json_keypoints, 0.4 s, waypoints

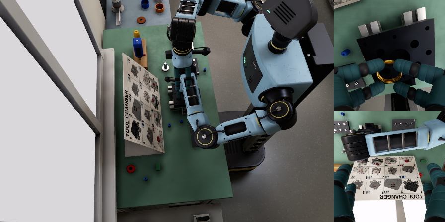R 408 55 1284, 0 0 -100, 0 100 0, 112, tips 19 -66 131, 19 66 131, -19 66 131, -19 -66 131. L 376 -36 939, 0 1 -100, -25 -97 -1, 10, tips 19 13 108, 19 -14 108, -19 -14 109, -19 14 108. Base. Camera 482 577 2106, -1 -41 -91, -100 8 -2
{"right": {"points": [408.2, 55.5, 1404.0, 408.0, -10.6, 1284.1, 408.1, 121.1, 1283.8], "thumb": [18.6, -65.8, 131.2], "index": [18.6, 65.7, 131.2], "middle": [-18.6, 65.7, 131.2], "ring": [-18.6, -65.7, 131.2]}, "left": {"points": [376.4, -37.2, 1059.5, 372.3, -51.1, 939.4, 379.8, -21.8, 939.6], "thumb": [18.6, 12.6, 108.4], "index": [18.6, -13.8, 108.5], "middle": [-18.6, -13.8, 108.8], "ring": [-18.6, 13.8, 108.1]}, "base": [0.0, 0.0, 0.000]}

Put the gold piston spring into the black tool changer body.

{"right": {"points": [408.2, 55.3, 1403.9, 408.1, -10.7, 1284.0, 408.1, 121.0, 1283.8]}, "left": {"points": [377.9, -57.9, 1038.4, 375.5, -67.9, 918.4, 380.5, -48.6, 918.4], "thumb": [18.6, 10.7, 107.4], "index": [18.6, -11.0, 106.5], "middle": [-18.6, -11.0, 107.5], "ring": [-18.6, 10.9, 106.1]}, "base": [0.0, -0.1, 0.000]}
